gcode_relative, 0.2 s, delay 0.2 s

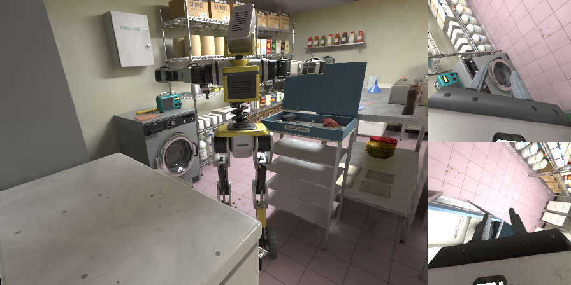R 472 -218 1060, 57 0 -82, 82 0 57, 40. L 472 222 1051, 58 0 -82, -82 0 -58, 50. Base. Camera -1170 61 1266, 94 8 -34, 6 -100 -6

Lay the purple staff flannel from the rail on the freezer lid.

T2 G91 G1 X-0.3 Y0.6 Z0.0
M100 (base) 0.0 0.0 6.8
